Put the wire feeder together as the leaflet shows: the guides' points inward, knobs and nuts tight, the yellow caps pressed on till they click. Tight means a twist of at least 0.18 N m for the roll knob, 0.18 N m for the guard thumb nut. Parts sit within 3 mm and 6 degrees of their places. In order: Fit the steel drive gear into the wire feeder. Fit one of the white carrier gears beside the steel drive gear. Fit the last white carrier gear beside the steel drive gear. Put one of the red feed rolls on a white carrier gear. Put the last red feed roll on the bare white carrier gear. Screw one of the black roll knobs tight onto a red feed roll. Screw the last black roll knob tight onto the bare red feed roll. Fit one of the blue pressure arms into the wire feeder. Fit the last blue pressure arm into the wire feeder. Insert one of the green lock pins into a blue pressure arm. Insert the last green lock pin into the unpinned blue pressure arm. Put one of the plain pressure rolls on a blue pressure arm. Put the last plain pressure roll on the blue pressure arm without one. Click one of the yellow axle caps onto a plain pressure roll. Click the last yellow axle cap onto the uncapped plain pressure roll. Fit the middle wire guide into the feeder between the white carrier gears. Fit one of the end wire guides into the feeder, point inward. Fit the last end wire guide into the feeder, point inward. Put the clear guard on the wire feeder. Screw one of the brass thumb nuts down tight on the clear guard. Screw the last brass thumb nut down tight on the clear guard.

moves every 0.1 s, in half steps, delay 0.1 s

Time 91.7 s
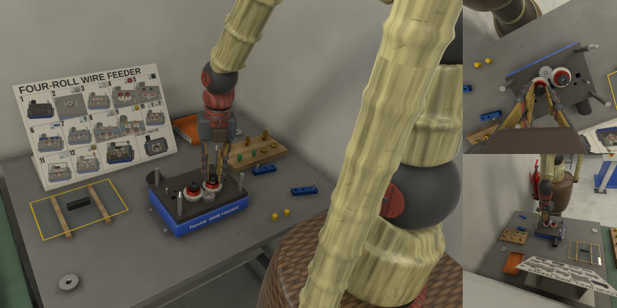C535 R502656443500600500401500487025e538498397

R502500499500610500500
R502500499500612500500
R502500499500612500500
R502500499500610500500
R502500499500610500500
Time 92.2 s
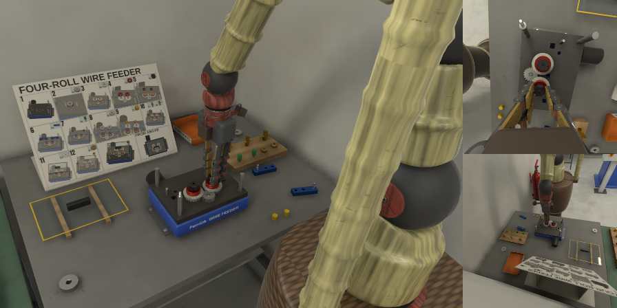C535 R502656443500600500437499577025e538498397

R502500499500612500500
R502500499500612500500
R502500499500612500500
R502500499500610500500
R501500497500610500500
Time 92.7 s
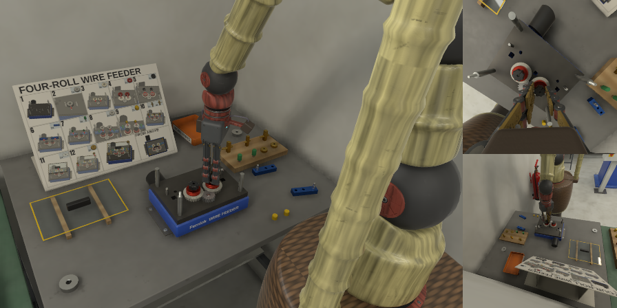C535 R502656443500600501534499594025e537499397

R501500497501612502500
R501500497501612502500
R501500497501612502500
R501500497501610502500
R501500497501610502500
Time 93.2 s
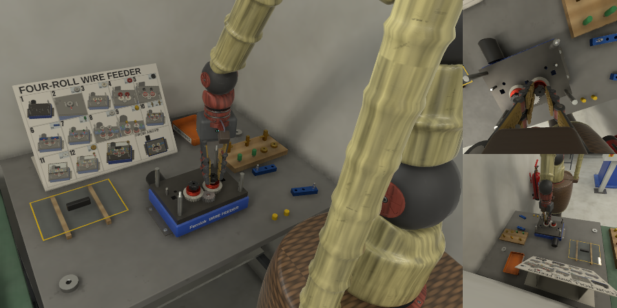C535 R502656443500600501598500520025e537499397

R501500497498612501500
R499500498498612501500
R499500498501612502500
R500500500501610502500
R500500500501610502500
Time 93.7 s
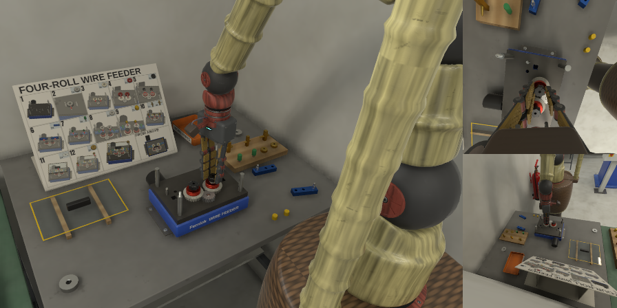C535 R502656443500600500568500426025e537499397

R500500500501612502500
R500500500500612500500
R500500500500612500500
R500498500503612501500
R500498500501604502500
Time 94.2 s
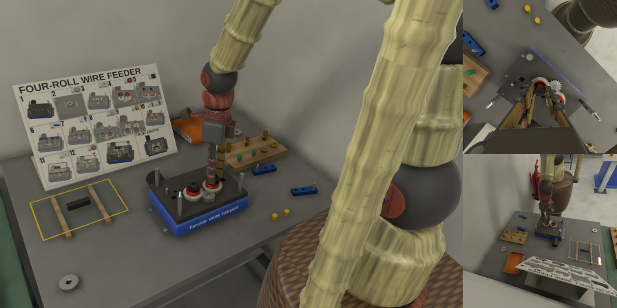C535 R502656443500600500472500404025e537499397

R500498500500566500500
hold
hold
hold
R502498499501502502510
R502498499501500502508
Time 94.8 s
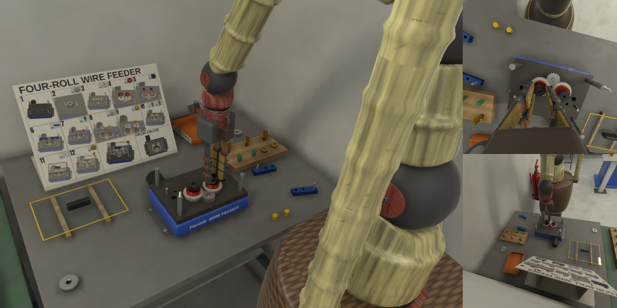C535 R502656443501600500437500422025e537499397

R503498501501496502500
R503498501501486502500
R503498501500452500500
R503498501500414500500
R502498499501396502500
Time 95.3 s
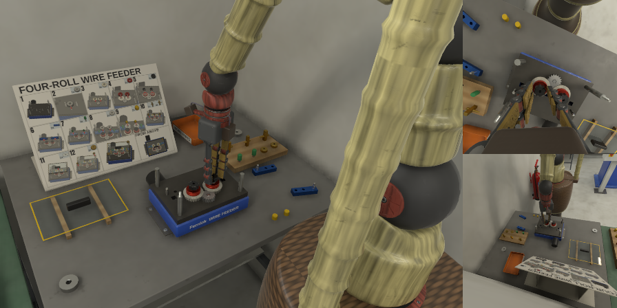C535 R502656444500600500458500409033e537499397

R503496497501392502500
R503496497500392500500
R504496499500392500500
R503498501500392500500
R503498501500392500500
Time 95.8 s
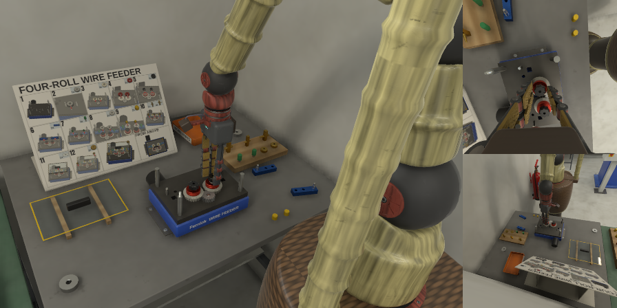C535 R502656443500600500555500416033e537499397

R504498499500392500500
R504496499500394500500
R504496499500394500500
R502496499500392500500
R502498499500392500500
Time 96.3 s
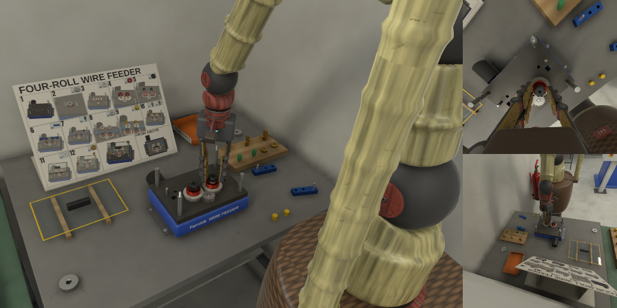C535 R502656443500600500600500501033e538499397

R502498499500392500500
R502496499500392500500
R502496499500392500500
R504496499500394500500
R504498499500394500500
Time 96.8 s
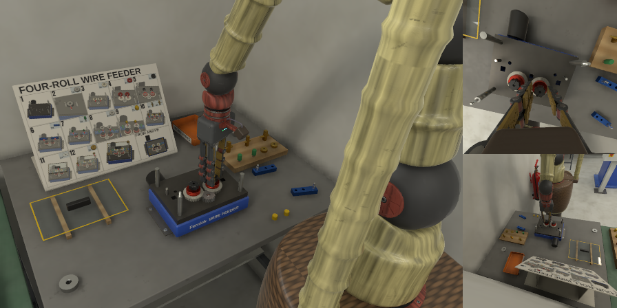C535 R502656443500600500552500585033e537499397

R502498499500392500500
R502498499500392500500
R502496499500392500500
R502496499500392500500
R502496499500392500500
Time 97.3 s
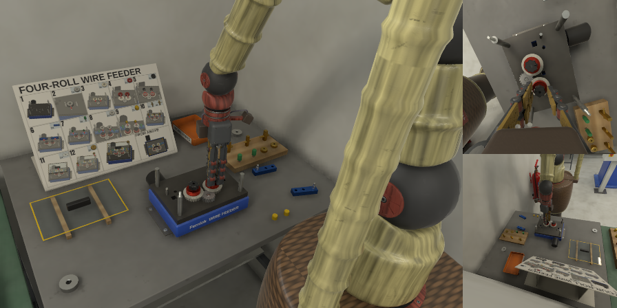C535 R502656443500600500456500590033e537499397

R504496499500394500500
R504496500500394500500
R503498501500392500500
R502498499500392500500
R502496499498398501485
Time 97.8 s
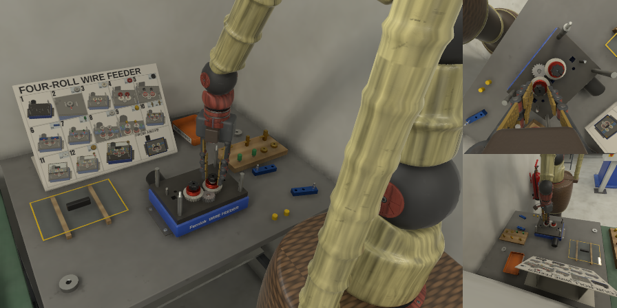C535 R502656444500600500401500510033e537499397

R504496499499422503500
R504498499501452502500
R504498499500476500500
hold
R502496499500508500500
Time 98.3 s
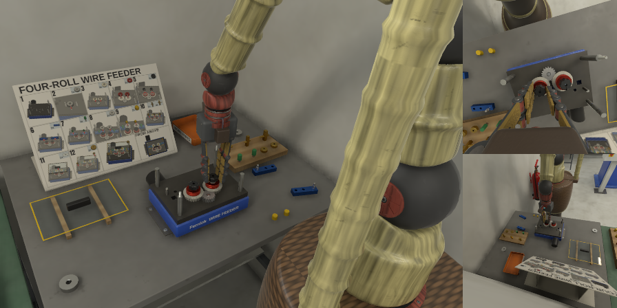C535 R502656443500600500409500460027e537499397

R504496499500524500500
R504496499500556500500
R504496499500586500500
R504496499500602500490
R504496499500604500500
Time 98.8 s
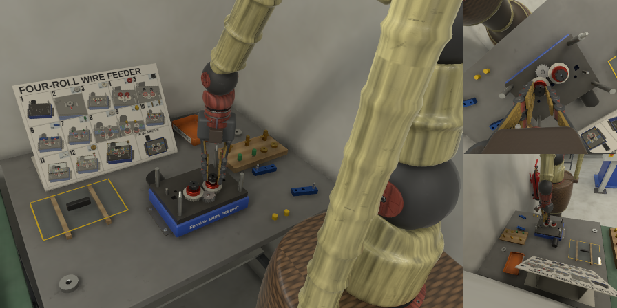C535 R502656443500600500400500507025e538499397

R504496499500604500500
R502496499500604500500
R502496499500604500500
R502496499500604500500
R502496499500606500500
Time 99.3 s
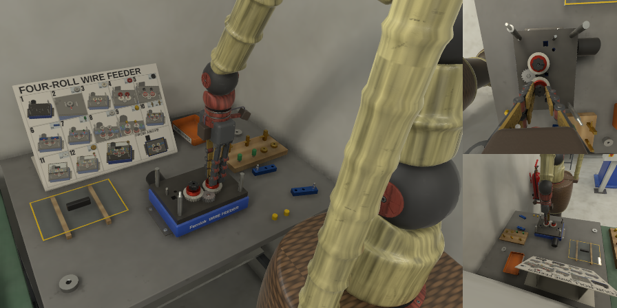C535 R502656443500600501450499587025e538499397

R502496499500606500500
R502496499500604500500
R502496499500604500500
R502496499500604500500
R502496499500604500500
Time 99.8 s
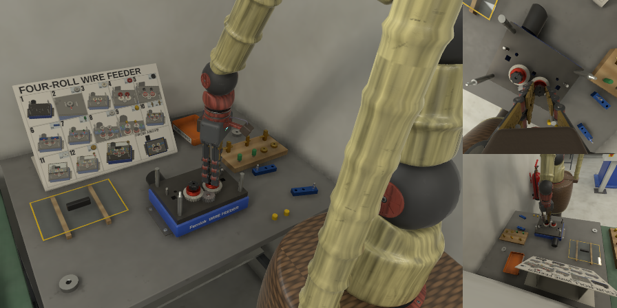C535 R502656443500600500544499590025e537499397

R500496500501604502500
R500496500501604502500
R500496500501604502500
R500496500501606502500
R500496500501606502500
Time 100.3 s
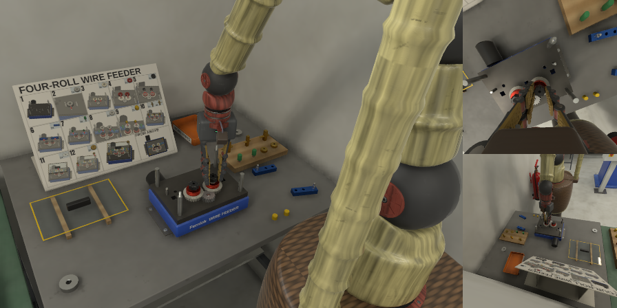C535 R502656443500600500599500514025e537499397

R501496502500604500500
R501496502501604502500
R501496502501604502500
R501496502500604500500
R503496501502604499500
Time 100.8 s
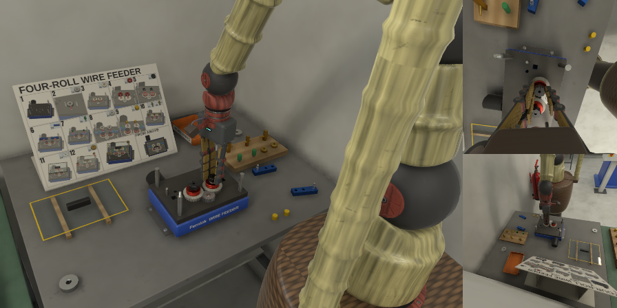C535 R502656443500600500567500426025e537499397

R503496501502604499500
R503496501500604500500
R503496501500606500500
R503494501502602499510
R503494501502588499508
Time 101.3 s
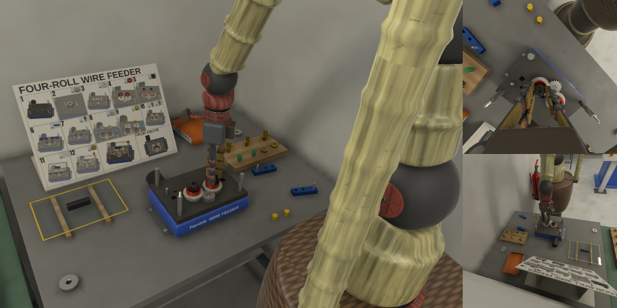C535 R502656443500600500476500403025e537499398

R503494501500570500500
R503494501500540500500
R503494501502514499500
R504496499
hold
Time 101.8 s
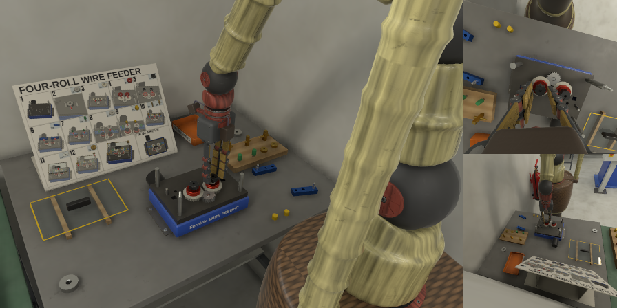C535 R502656444500600500438500422033e537499397

hold
hold
R502498499501454502500
R504498499498410501500
R504496499500394500500
R502496499500392500500
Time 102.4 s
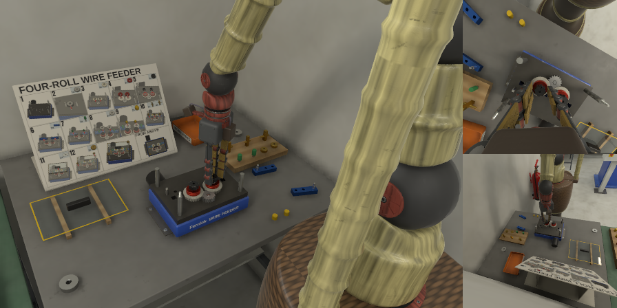C535 R502656443500600500466500406033e537499397

R502496499500392500500
R502498499500392500500
R504498500500392500500
R504498499500392500500
R504496499498392501500
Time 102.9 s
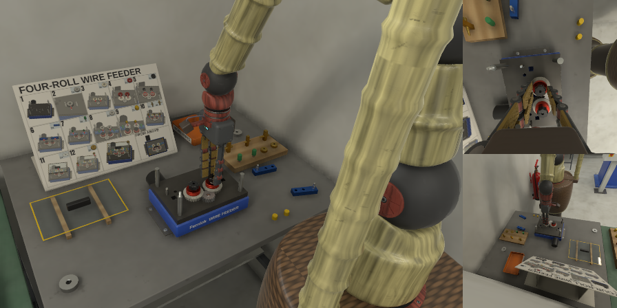C535 R502656443500600501562500421033e537499397

R502496499498392501500
R503496501500392500500
R502498499500392500500
R502498499500392500500
R502496499501392502500
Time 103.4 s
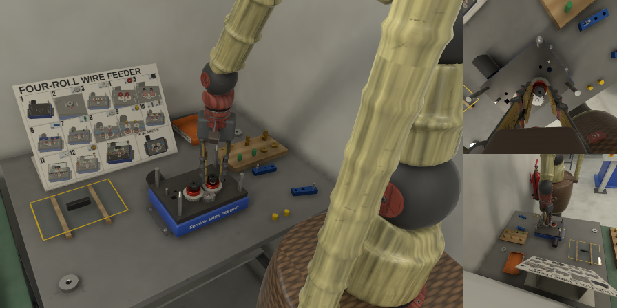C535 R502656443500600500599500511033e537499397

R504496499501392502500
R504496499500392500500
R502498499500392500500
R502498499500392500500
R504498499500392500500
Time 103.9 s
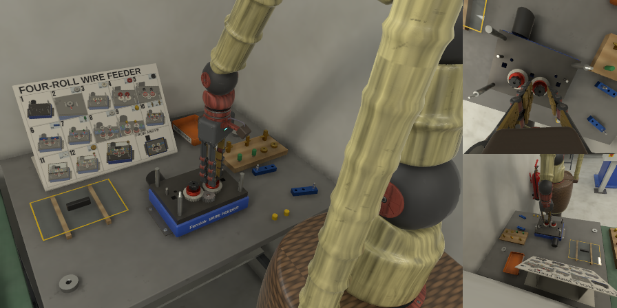C535 R502656443500600500544500590033e537499397

R502496499500392500500
R502496499500392500500
R502496499501392502500
R504496499501392502500
R504496499500392500500
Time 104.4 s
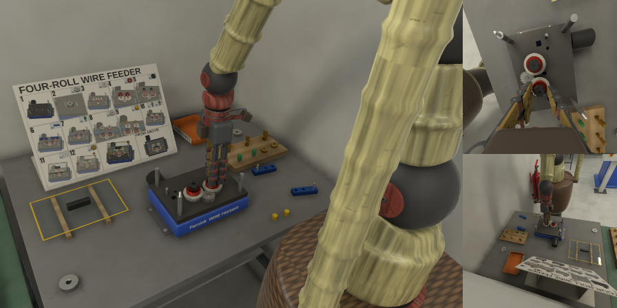C535 R502656443500600500447500585033e537499397

R502498499500392500500
R502498499500392500500
R502498499500392500500
R502496499501396502485
R504496499501422502500
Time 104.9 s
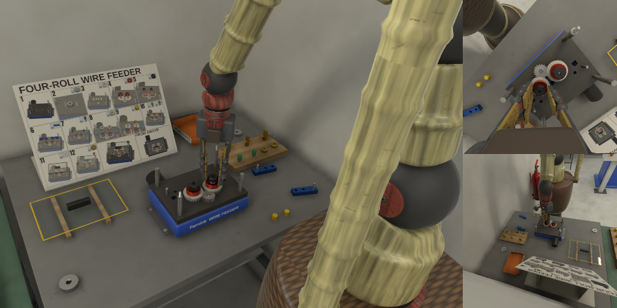C535 R502656443500600500400500500033e537499397

R504496499500452500500
R504498499500478500500
hold
R502498499500506500500
R502498499500522500500
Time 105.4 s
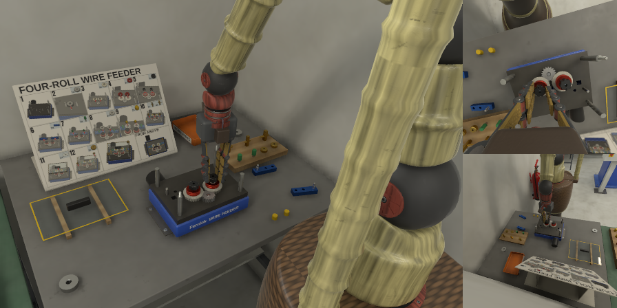C535 R502656443500600500409500459026e537499397

R502498499500556500500
R502498499500588500490
R502498499500602500500
R502498499500604500500
R502498499500604500500
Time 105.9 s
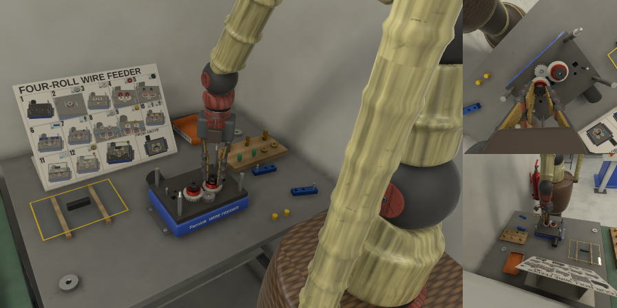C535 R502656443500600500401500516025e537499397

R502498499500604500500
R502498499500604500500
R502498499500604500500
R502498499500604500500
R502496499500604500500
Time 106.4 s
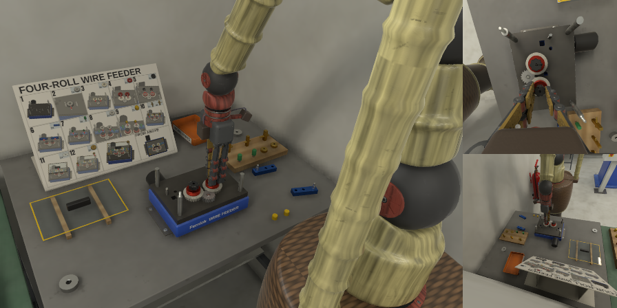C535 R502656443500600500458500591025e537499397

R502496499500604500500
R502496499500606500500
R502496499500606500500
R502496499500604500500
R503496501500604500500
